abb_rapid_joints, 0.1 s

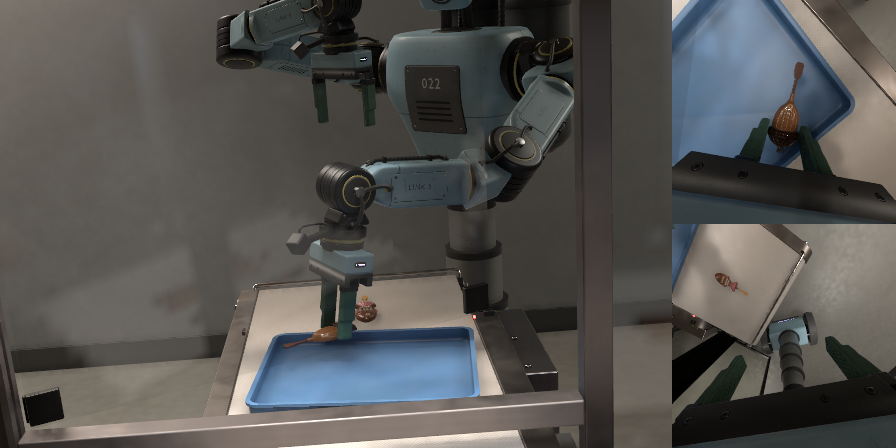R joints 105 20 -77 111 110 -101 95, 325 -28 302, 0 0 -100, 0 -100 0, 110. L joints 65 17 -47 47 48 -87 2, 638 231 52, 16 -5 -99, -28 -96 0, 41. Torso joints 354. Camera 1508 1162 547, -67 -70 -26, -71 70 -8
T_ROB_R: MoveAbsJ [105.3,19.6,-77.1,110.6,110.2,-101.2,94.5], vmax, fine, tool0;
T_ROB_R: g_MoveTo 110.0;
T_ROB_L: MoveAbsJ [65.4,17.1,-46.7,47.3,48.4,-87.3,2.2], vmax, fine, tool0;
T_ROB_L: g_MoveTo 40.8;
Set_torso [354.4];

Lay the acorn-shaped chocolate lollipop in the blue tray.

T_ROB_L: MoveAbsJ [66.4,16.8,-46.1,43.4,47.8,-85.6,2.3], vmax, fine, tool0;
T_ROB_L: g_MoveTo 35.2;
